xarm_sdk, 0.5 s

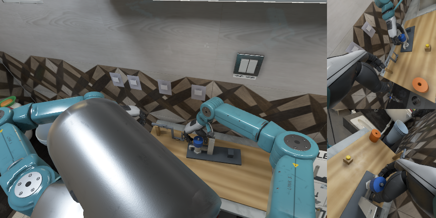R 482 -34 110, -1 -30 -96, 6 95 -30, 53, tips 15 12 125, 24 80 125, 7 81 125. L 408 220 223, 0 0 -100, -83 56 0, 46, tips 15 -16 125, 24 -78 126, 7 -77 125. Base. Camera 7 -111 848, 62 29 -73, 33 -94 -9
right.set_servo_cartesian([482.4, -34.1, 109.9, -162.8, 0.1, 176.7])
right.set_gripper_position(471)
right.move_thumb(14.8, 12.5, 124.7)
right.move_index(23.7, 80.4, 125.3)
right.move_middle(6.5, 80.9, 125.2)
left.set_servo_cartesian([407.9, 219.8, 222.7, 179.9, 0.2, -124.1])
left.set_gripper_position(408)
left.move_thumb(15.4, -16.3, 124.6)
left.move_index(23.9, -77.5, 125.8)
left.move_middle(6.9, -77.2, 125.2)
base.move(0.0, 0.0, 0.0)

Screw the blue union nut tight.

right.set_servo_cartesian([480.6, -35.0, 109.0, -163.0, 0.1, 240.2])
right.set_gripper_position(472)
right.move_index(23.6, 80.1, 125.3)
right.move_middle(6.5, 81.3, 125.1)
left.set_servo_cartesian([407.9, 219.7, 222.6, 179.9, 0.2, -124.2])
left.move_thumb(15.5, -16.3, 124.6)
left.move_middle(6.8, -76.5, 125.1)
base.move(-0.1, 0.0, 0.0)
